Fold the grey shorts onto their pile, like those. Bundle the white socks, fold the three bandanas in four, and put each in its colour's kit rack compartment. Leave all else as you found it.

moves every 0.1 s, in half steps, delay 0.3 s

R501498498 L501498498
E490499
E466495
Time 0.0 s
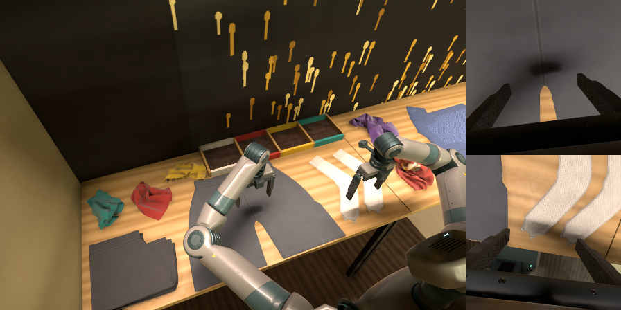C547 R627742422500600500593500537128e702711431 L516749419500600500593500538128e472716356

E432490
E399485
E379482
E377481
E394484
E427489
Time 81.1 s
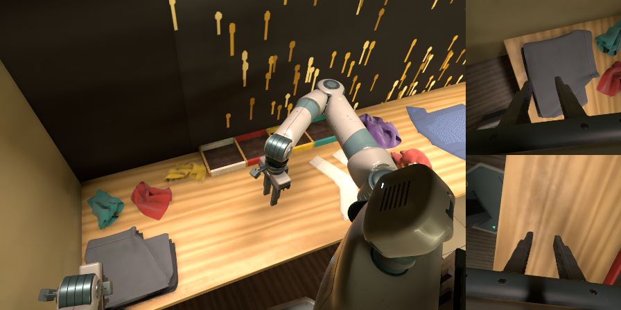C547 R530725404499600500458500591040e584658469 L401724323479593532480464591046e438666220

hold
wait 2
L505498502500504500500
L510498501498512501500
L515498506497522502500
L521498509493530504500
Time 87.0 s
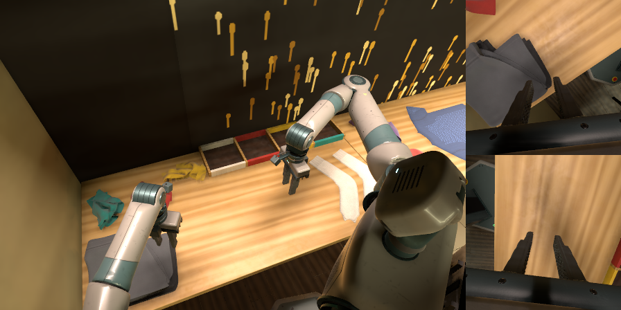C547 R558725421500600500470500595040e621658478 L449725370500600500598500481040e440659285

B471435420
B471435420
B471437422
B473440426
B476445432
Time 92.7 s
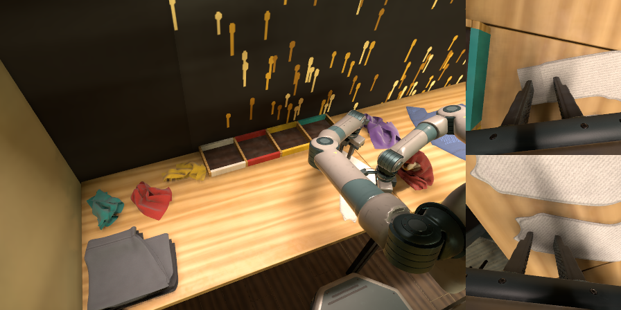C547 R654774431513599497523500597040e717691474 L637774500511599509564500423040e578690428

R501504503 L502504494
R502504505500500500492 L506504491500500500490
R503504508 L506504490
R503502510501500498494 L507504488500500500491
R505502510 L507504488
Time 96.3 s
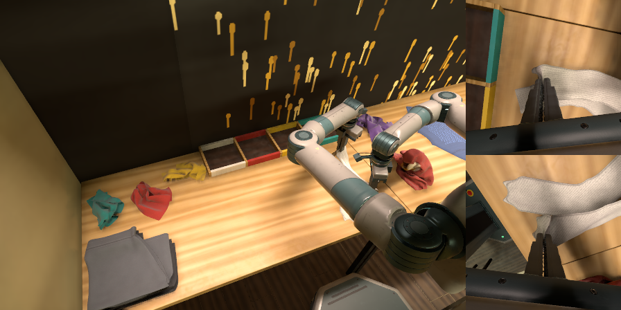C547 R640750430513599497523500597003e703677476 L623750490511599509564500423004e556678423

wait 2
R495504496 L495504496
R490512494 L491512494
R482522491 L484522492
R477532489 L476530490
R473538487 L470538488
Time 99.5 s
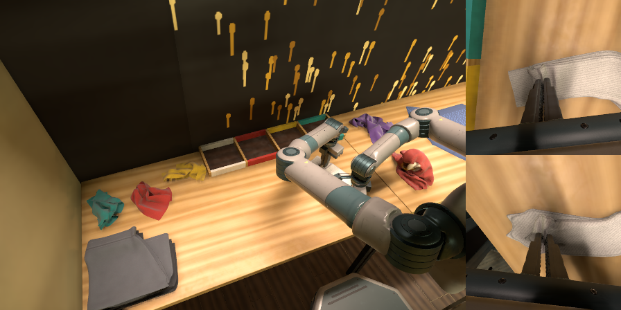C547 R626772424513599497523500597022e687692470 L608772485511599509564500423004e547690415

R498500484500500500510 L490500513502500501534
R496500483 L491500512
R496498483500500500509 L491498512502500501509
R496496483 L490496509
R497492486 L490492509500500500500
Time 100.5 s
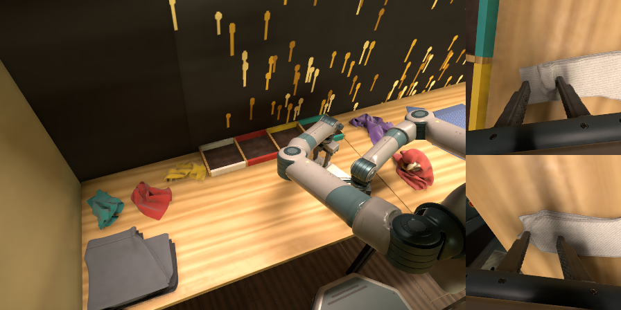C547 R624772419513599497523500597052e684693469 L604772490511599509564500423052e548690416

hold
R501492498 L501488498
R501482496 L501472498
R501468496 L498450499
R501454496 L496428499e488458504
R503454499 L490414494500494500500e483450504
R501464503500498504500 L481412484497482503500e478446500
R502478507502498507500 L471416471494470504500
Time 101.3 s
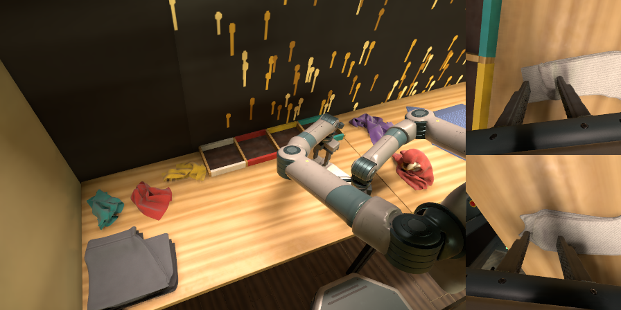C547 R624770419513599497523500597052e683692469 L604769490511599509564500423052e547688416

R501488513503498510500 L459424458491462505500
R502492518503498510500 L446430446491458505500
R501494524503498510500 L438436433489458506500
R502494527503498510500 L429438425489458506500
R502496529503498510500 L425442419489458506500
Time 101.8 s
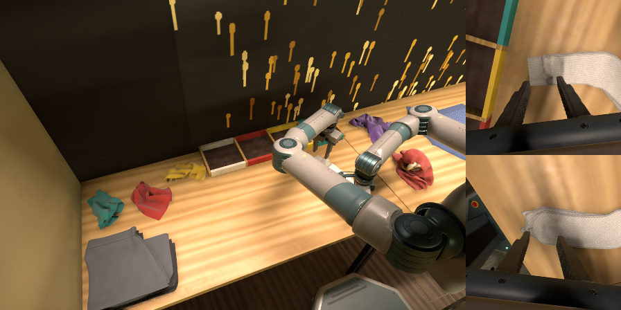C547 R624764420510599498522500598052e686688471 L599752486507599508575500434052e540677414

R502496527502498512500 L421446417491456507500e433464446
R501496524502496512500 L421450417491456505500e438468445
R503498520 L420454419492456503500e437466441
R504500517502498505500 L421454422493456502500e438476435
R504504512 L419456423496456500500e435478425
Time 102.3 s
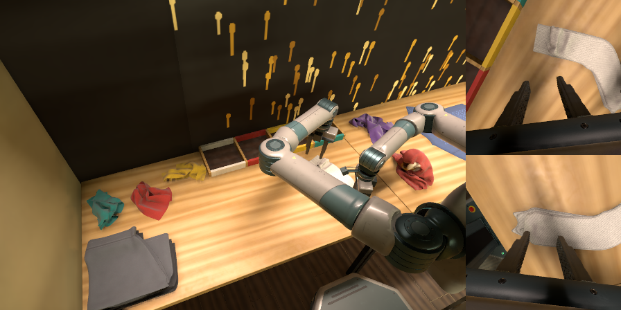C547 R624763425504600499521500598052e691687473 L586742473502600504589500455052e529671406

R505506510 L415456426497456501500e436478421
R503508508 L410458428497456501500
R503512508 L406462427498456499500
R503510508 L405464430498458499500
R504514506 L406468433498460499500
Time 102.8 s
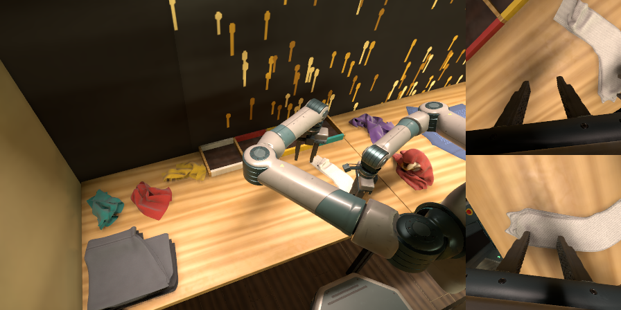C547 R625763428500600500520500598052e695687473 L570733458500600501599500484052e516666392

R503514503500500500503 L418474442500466500493
R504512501 L430480453499472502500
L453486466499482502500
R503504499 L475490482497490501500
hold
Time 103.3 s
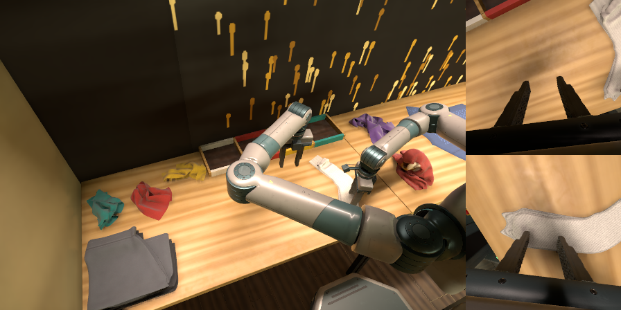C547 R625766430500600500520500598055e697689473 L551726445500600501599499512052e504663374

L499496497
hold
hold
hold
hold
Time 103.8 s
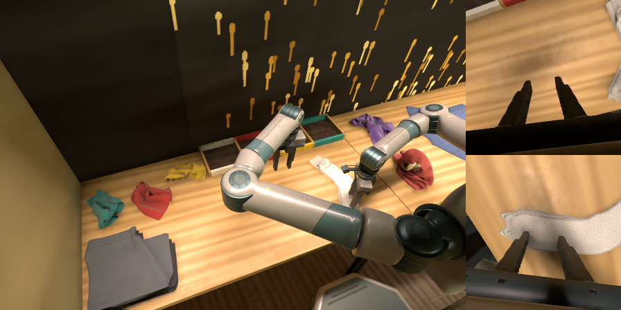C547 R625767430500600500520500598055e697689473 L545725441500600500598500520045e502662368

hold
hold
L504498500
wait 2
R504504501 L504496500
R504516506
R505528510
R504534512
R505532510 L503498499
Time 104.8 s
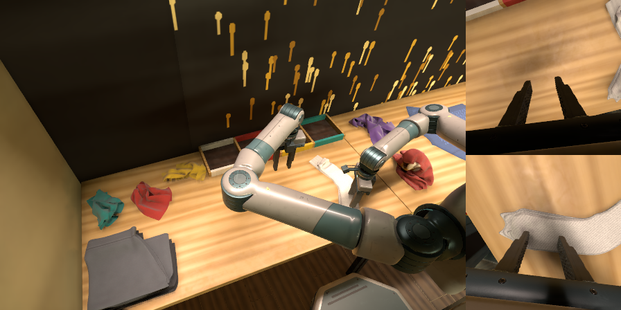C547 R625767430500600500520500598055e697689473 L545725441500600500598500520045e502662368

R504524506
R503516503
R504510501
R502508501
hold
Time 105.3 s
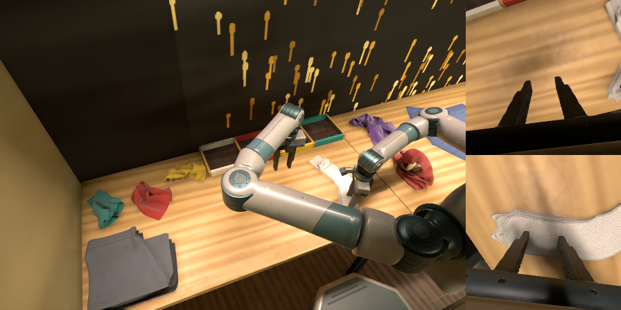C547 R625773432500600500520500598055e698693473 L545725441500600500598500520045e502662368

R504506501500500500492
R504506506
R505506509500500500493
R506504511
R506504511502500501493
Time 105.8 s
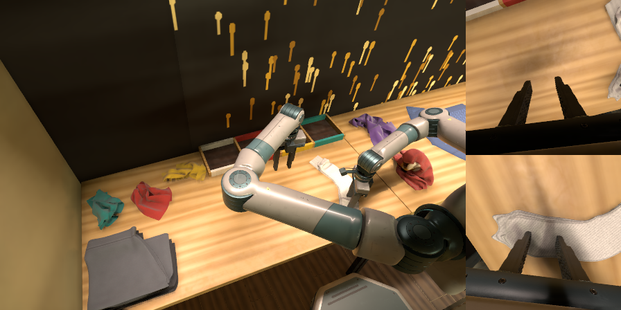C547 R625774432500600500520500598048e699693472 L545725441500600500598500520045e502662368

R506504511
R505506510502500501493
R506506511
R506504511500500500492
R506504511
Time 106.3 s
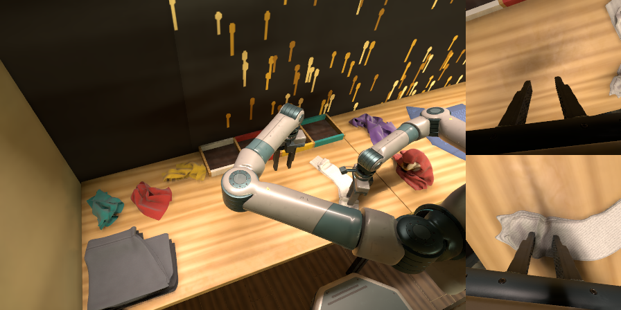C547 R626774434500600500520500598027e700693473 L545725441500600500598500520045e502662368

R506504511501500498493
R506506511
R506506511501500498495
R506504511
R506504511
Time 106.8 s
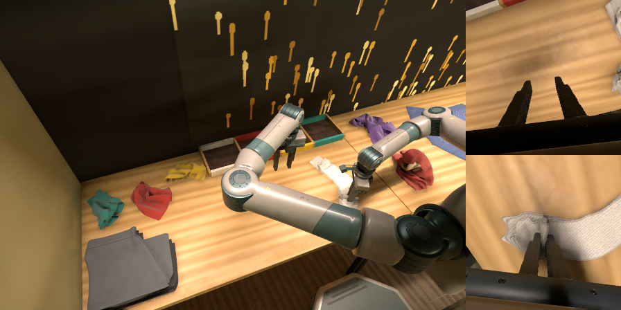C547 R626774436500600500520500598013e701692473 L545725441500600500598500520045e502662368

R505506510
hold
hold
hold
R504504501
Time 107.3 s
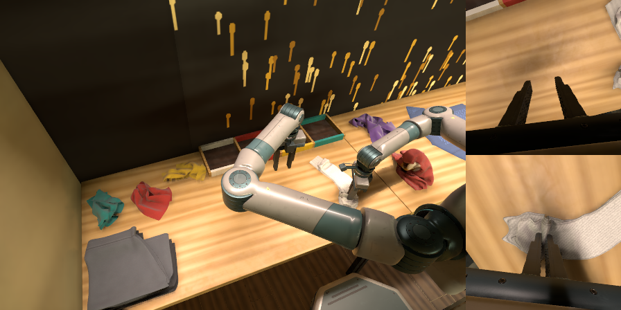C547 R627774438500600500519500598008e702692473 L545725441500600500598500520045e502662368

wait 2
R503494503502500501500
R504486506506500500500
R505474510511500500500
R506462513513500499500
R506450517518502498500
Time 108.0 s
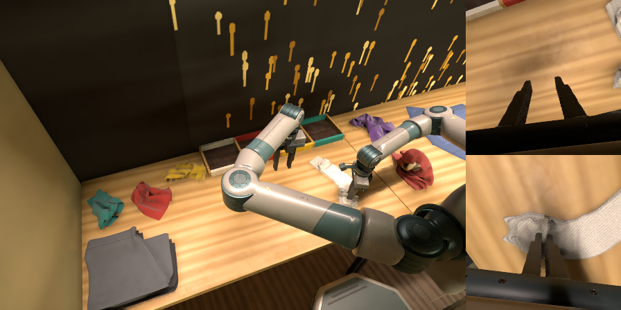C547 R627773439500600500520500598008e702692473 L545725441500600500598500520045e502662368

R506442522520502497500
R507440526523502496500
R507440531528500494500
R508442533531500493500
R509444536535500492500
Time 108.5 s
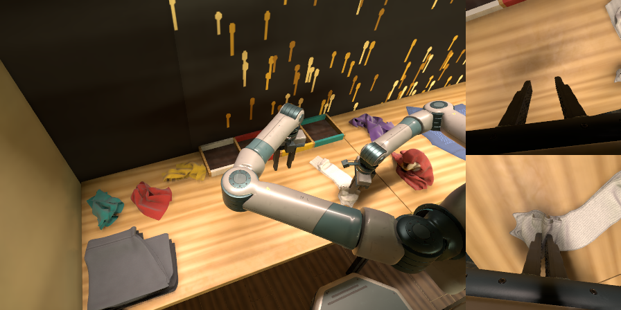C547 R627765442501599511520489597007e701687475 L545725441500600500598500520045e502662368

R511450537533500492500
R511456537533500494500
R509464532526500493500
R509472527521500495500
hold
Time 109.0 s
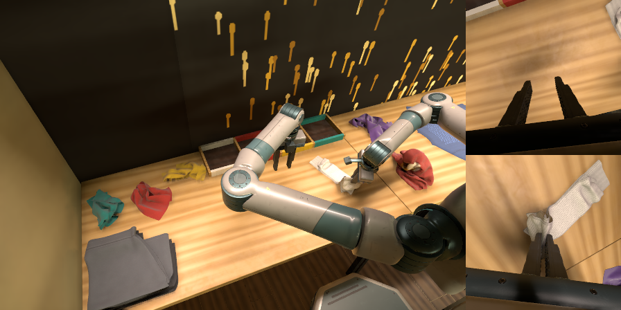C547 R629755449506595531519468593007e694678475 L545725441500600500598500520045e502662368

R505490509507500498500
hold
hold
hold
hold
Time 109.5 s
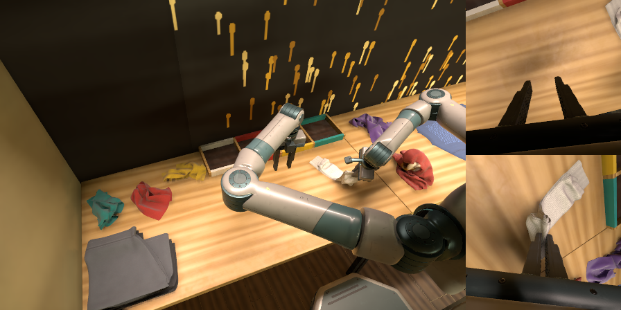C547 R630751453508591542518458589007e691673475 L545725441500600500598500520045e502662368

hold
R501506498506500500500e486488499
R501514496512500498500e468488494
R500524494519500497500e446478489
R499530491526500495500e422480480
R501536487531500493500e402484470
R500538483533500494500e389486460
R499536476530500495500e389496454
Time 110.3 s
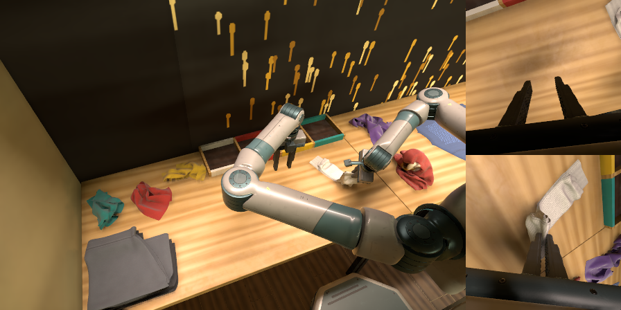C547 R630753453509588546518453586007e686672474 L545725441500600500598500520045e502662368

R497534469526500495500e400508454
R496532460521500495500
R496532451519500497500
R493530448516500498500
R491530447514500497500
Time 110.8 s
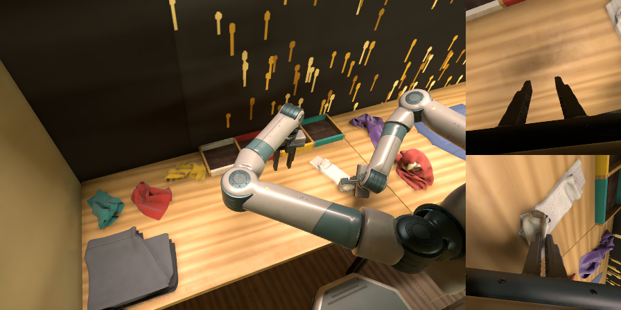C547 R629760450512577563516436575007e666669467 L545725441500600500598500520045e502662368

R491526451512500498500
R492522454510500497500
R496516462
R497512469504500500500
hold
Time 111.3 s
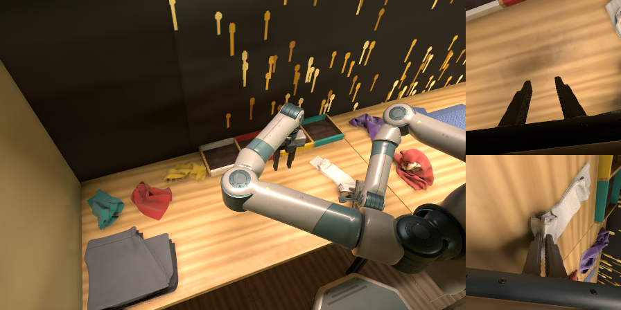C547 R627766440514569571514428568007e652679458 L545725441500600500598500520045e502662369

hold
hold
hold
R504494501500500500511
R504490506500500500523
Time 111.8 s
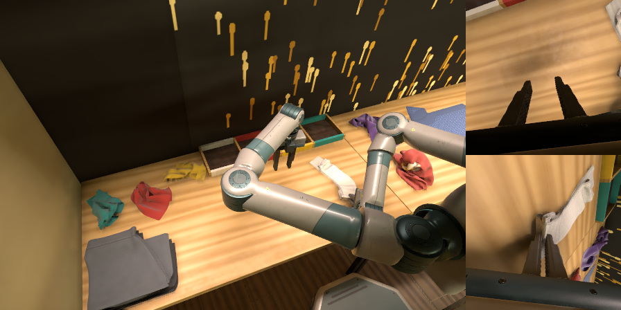C547 R626769435515567573514426565007e648684453 L545725441500600500598500520045e502662369

R503486508
R503484508
R501482498e492478499
R501478487e480472490
R498472473e465460480
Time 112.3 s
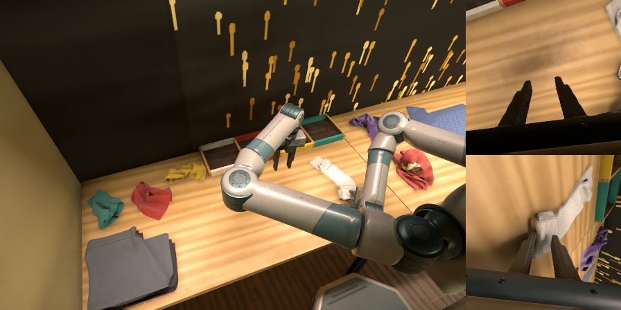C547 R626768436515567573514426565030e648683454 L545725441500600500598500520045e502662369

R498466467e467462480
R499466474496498500500
R501468486489496500506
R503466499481494499500
R505462504475494499505e540434540
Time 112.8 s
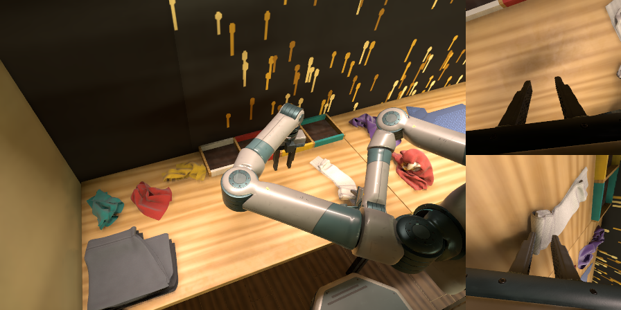C547 R626762432514567573514426566030e643677452 L545725441500600500598500520045e502662369

R505458510468492498500e559422551
R504458512464490499505e574422557
R504462517461490500500
R503470519460488499505
R506478522461486500500
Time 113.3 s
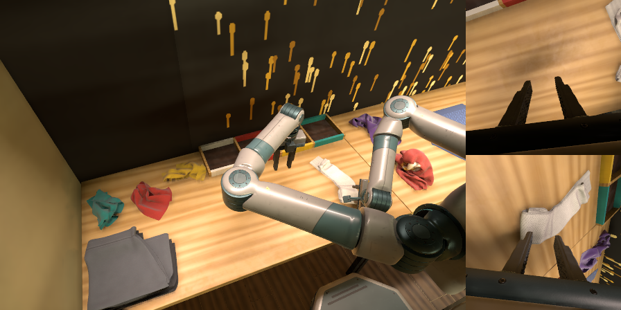C547 R626756433512577563510436576047e649668457 L545725441500600500598500520045e502662369

R506488524461484500505
R506496528463482502500
R504504534464480503504
R505512541465478501500
R506518545465476501504
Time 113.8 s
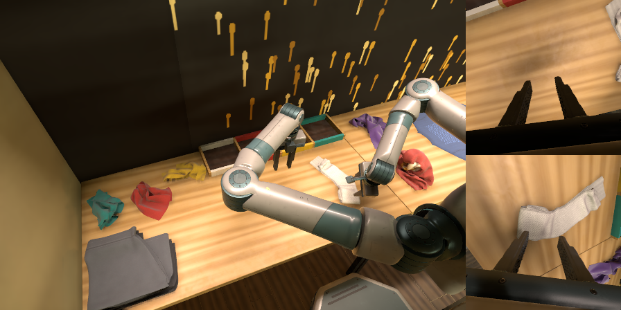C547 R627751437508591541502458591057e668658468 L545725441500600500598500520045e502662369

R505526552467476502500
R506530556466476504500
R506536561469478503500
R507538559471478503505
R506536550475482503500
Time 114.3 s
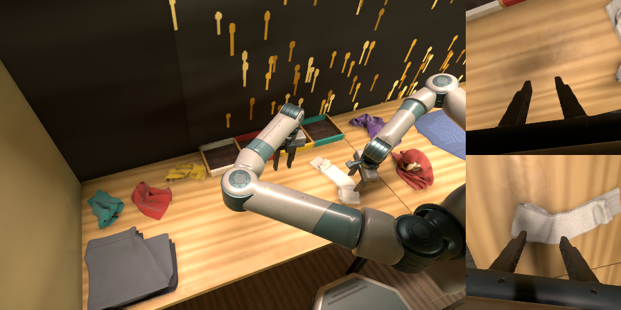C547 R627755445503598519488481597065e689658475 L545725441500600500598500520045e502662368

R504530538482486502500
R503518525488492502500
hold
hold
hold
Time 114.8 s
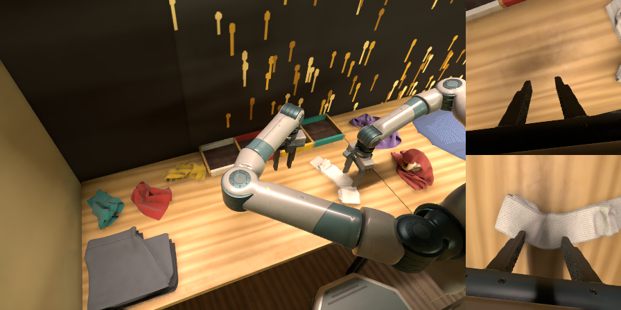C547 R628762455500600502476499597070e703663478 L545725441500600500598500520045e502662368

hold
R501506498
R503514499e492506499
R503526499498500499500
R503534499
R503536499496500499500
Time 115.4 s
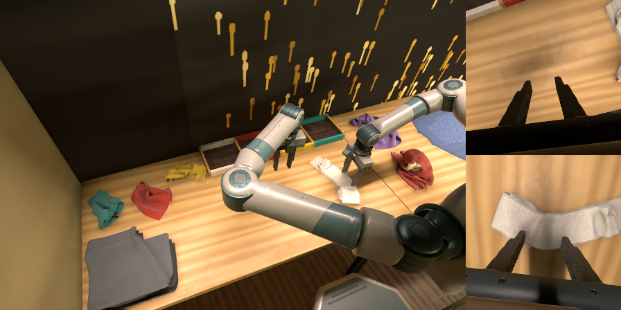C547 R628763456500600500475500597070e704664478 L545725441500600500598500520045e502662368

R503532499
hold
hold
R501502498
hold
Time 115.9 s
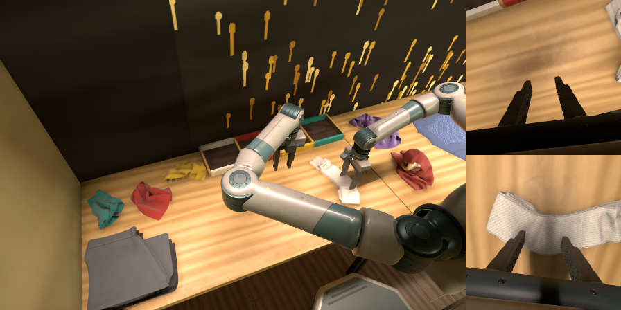C547 R628769456501600498475502597070e703668478 L545725441500600500598500520045e502662368

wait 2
R503498499
R503502499
R503512499
R503518499
R503518499
R503514499
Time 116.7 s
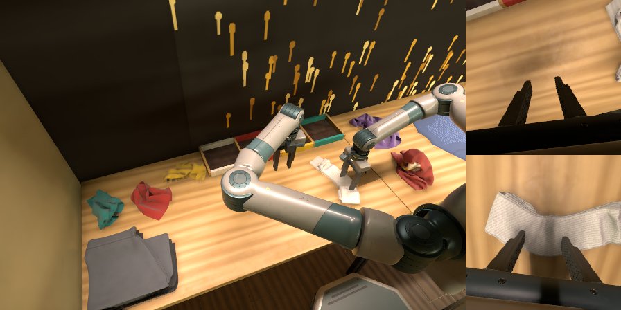C547 R628770456501600498475502597070e703669477 L545725441500600500598500520045e502662368

R503512499
R503512499
hold
R502508501500500500492
R503506503
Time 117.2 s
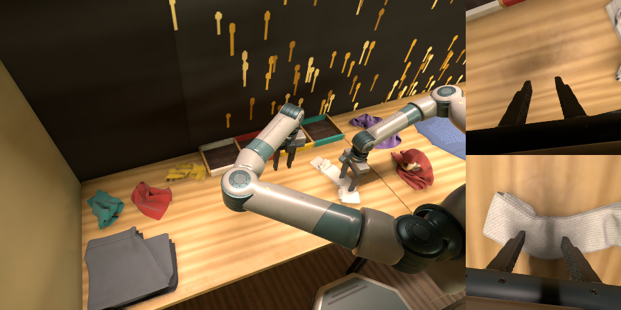C547 R628773456501600498475502597070e702671477 L545725441500600500598500520045e502662368

R502506507502500501494
R501506509
R501506509502500501493
R500506511500500500500
R500506511500500500493
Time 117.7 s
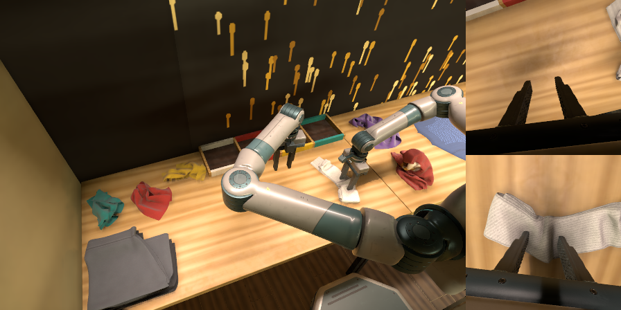C547 R627774457501600498475502597056e703672477 L545725441500600500598500520045e502662368

R500506511
R500506511500500500493
R500506511
R500506511500500500493
R500508511
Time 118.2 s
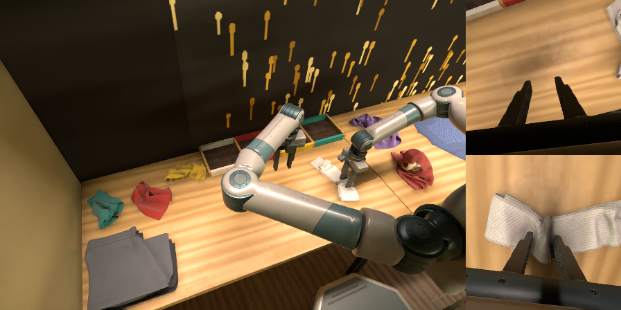C547 R627774459500600498475502597034e703672477 L545725441500600500598500520045e502662368

R501506509500500500493
R500506511
R500506511500500500493
R500508511
R500508511500500500494
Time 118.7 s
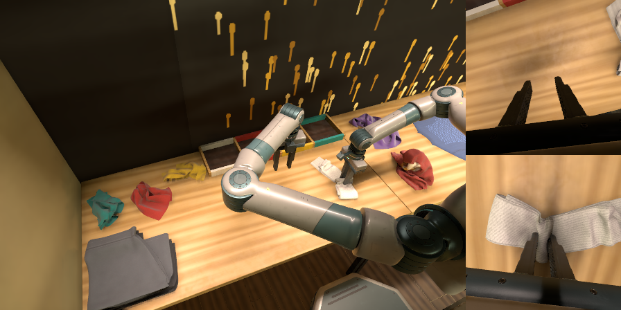C547 R626774461500600498475502597020e702672477 L545725441500600500598500520045e502662368

R500506511
R500506511
R500506511
hold
hold
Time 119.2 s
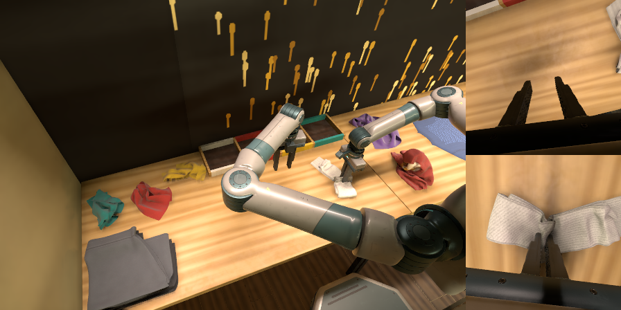C547 R626774463501600498475502597009e702672477 L545725441500600500598500520045e502662368

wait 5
R501494503504500501500
R500488504506500502500
R496474509511500504500
R492460514516502504500
R489446517519502505500
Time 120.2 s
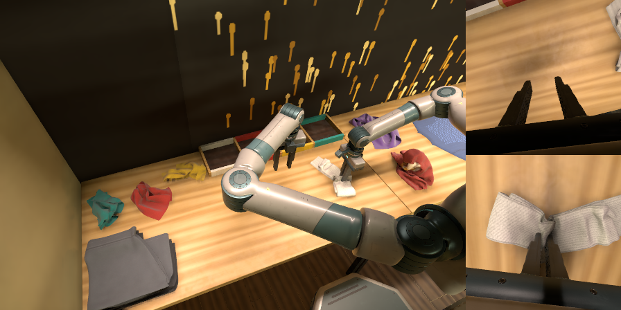C547 R626774464500600498475502597009e702672477 L545725441500600500598500520045e502662368

R487438521523500507500
R485436522525500508500
R484438524529500507500
R483438528531500508500e486454499
R482440529533500509500
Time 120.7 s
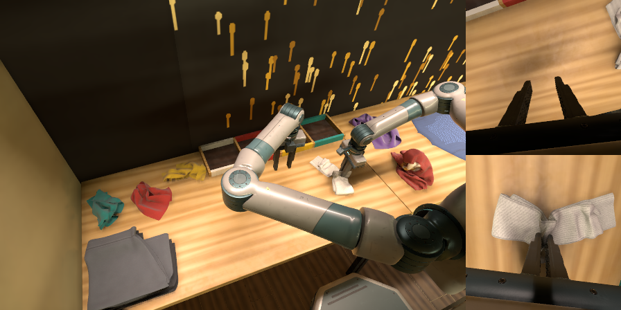C547 R624766467498600508475491597009e702666478 L545725441500600500598500520045e502662368

R481444531533500509500
R482450529531500508500
R483460526526500506500
R487468523519500505500
R492480514
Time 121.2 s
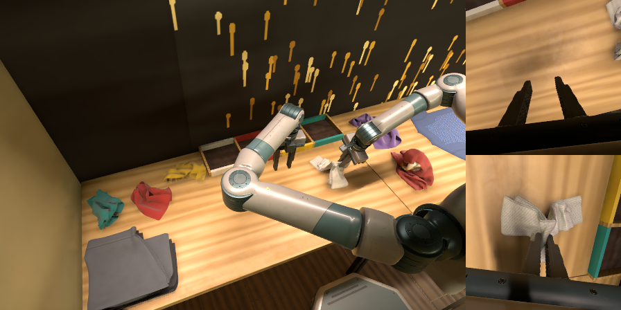C547 R620755473492595529476470592009e700658477 L545725441500600500598500520045e502662368

hold
R502496501504500501500
hold
hold
hold
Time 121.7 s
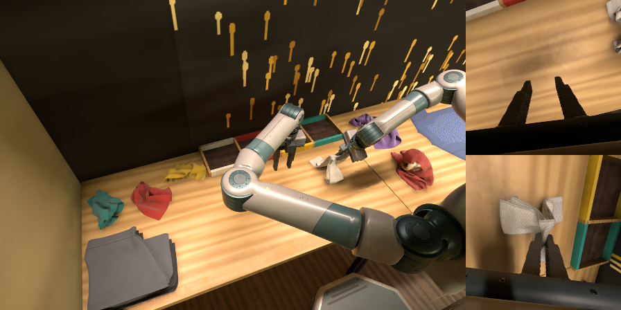C547 R617749477489591540477458588009e698655477 L545725441500600500598500520045e502662368

hold
R499492502498500499500
R498482506496500499500
R494468510494498500500
R490458513490498498500
R484450518487496499500
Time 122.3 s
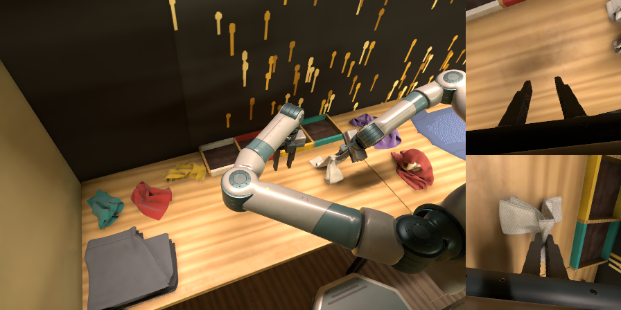C547 R617749477489591541477458588009e698655477 L545725441500600500598500520045e502662368

R479444522487496499500
R477444521486494499500e500464496
R476442523488494497500e491468494
R479442526488494497500e490468494
R480442524490494498500
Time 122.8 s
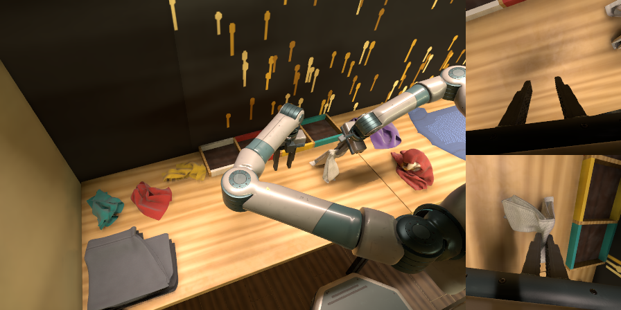C547 R614740480489594534475465590009e699649476 L545725441500600500598500520045e502662368

R481444527492494499500
R482450523494492498500
R486460520496494499500
R490468515496494499500
R496480509
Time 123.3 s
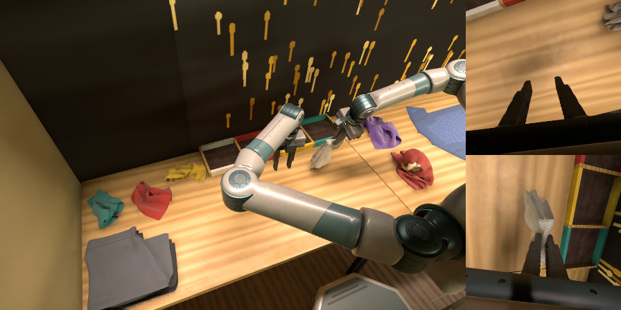C547 R610731485490596527471472591009e699643476 L545725441500600500598500520045e502662368

hold
hold
R503496499
hold
hold
